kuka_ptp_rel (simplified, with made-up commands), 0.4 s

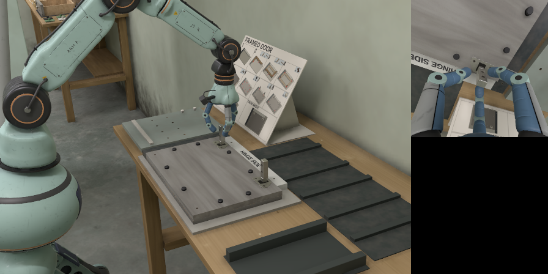R joints 3 33 88 1 55 -87, 516 -31 75, -8 1 -100, 11 99 0, 36, tips 0 -26 146, 23 13 146, -23 13 146. Torso joints 255. Base. Camera -71 -1340 699, 34 84 -41, 92 -40 -5

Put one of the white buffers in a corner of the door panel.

PTP_REL {A1 -1.12, A2 -4.27, A3 0.16, A4 -0.13, A5 2.77, A6 4.07}
GRIP(36.1)
